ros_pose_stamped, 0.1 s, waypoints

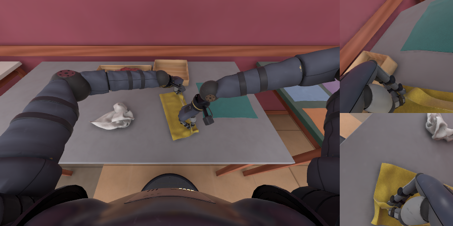R 398 -99 31, -3 -31 -95, 8 95 -31, 0, tips 14 38 125, 25 49 125, 7 52 126, -10 43 56, -22 42 51. L 640 -53 29, 14 -10 -99, -80 58 -17, 0, tips 16 -36 125, 24 -48 125, 6 -48 124, -11 -43 56, -22 -42 51. Base. Head 0 54. Camera 123 0 522, 58 0 -81, 0 -100 0
right_pose: {position: {x: 0.3978, y: -0.0989, z: 0.0313}, orientation: {x: -0.040, y: -0.987, z: 0.156, w: 0.008}}
right_gripper: {position: 0.0000}
right_thumb: {thumb_x: 0.0145, thumb_y: 0.0380, thumb_z: 0.1254}
right_index: {index_x: 0.0246, index_y: 0.0494, index_z: 0.1254}
right_middle: {middle_x: 0.0066, middle_y: 0.0518, middle_z: 0.1262}
right_ring: {ring_x: -0.0101, ring_y: 0.0431, ring_z: 0.0560}
right_little: {little_x: -0.0218, little_y: 0.0415, little_z: 0.0511}
left_pose: {position: {x: 0.6399, y: -0.0528, z: 0.0285}, orientation: {x: -0.454, y: 0.887, z: -0.078, w: 0.038}}
left_gripper: {position: 0.0000}
left_thumb: {thumb_x: 0.0156, thumb_y: -0.0362, thumb_z: 0.1248}
left_index: {index_x: 0.0244, index_y: -0.0479, index_z: 0.1250}
left_middle: {middle_x: 0.0061, middle_y: -0.0478, middle_z: 0.1245}
left_ring: {ring_x: -0.0105, ring_y: -0.0430, ring_z: 0.0559}
left_little: {little_x: -0.0220, little_y: -0.0418, little_z: 0.0510}
base: {forward: 0.0000, left: 0.0000, turn_left: 0.000}
head: {pan: -0.001, tilt: 0.950}

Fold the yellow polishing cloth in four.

right_pose: {position: {x: 0.3983, y: -0.0991, z: 0.0317}, orientation: {x: -0.038, y: -0.988, z: 0.152, w: 0.008}}
right_thumb: {thumb_x: 0.0154, thumb_y: 0.0450, thumb_z: 0.1223}
right_index: {index_x: 0.0236, index_y: 0.0504, index_z: 0.1254}
right_middle: {middle_x: 0.0066, middle_y: 0.0518, middle_z: 0.1242}
right_ring: {ring_x: -0.0101, ring_y: 0.0421, ring_z: 0.0580}
right_little: {little_x: -0.0212, little_y: 0.0407, little_z: 0.0513}
left_pose: {position: {x: 0.6395, y: -0.0525, z: 0.0292}, orientation: {x: -0.450, y: 0.889, z: -0.074, w: 0.037}}
left_thumb: {thumb_x: 0.0156, thumb_y: -0.0422, thumb_z: 0.1228}
left_index: {index_x: 0.0234, index_y: -0.0499, index_z: 0.1250}
left_middle: {middle_x: 0.0061, middle_y: -0.0508, middle_z: 0.1245}
left_ring: {ring_x: -0.0105, ring_y: -0.0420, ring_z: 0.0579}
left_little: {little_x: -0.0212, little_y: -0.0409, little_z: 0.0520}
base: {forward: -0.0011, left: 0.0000, turn_left: 0.000}
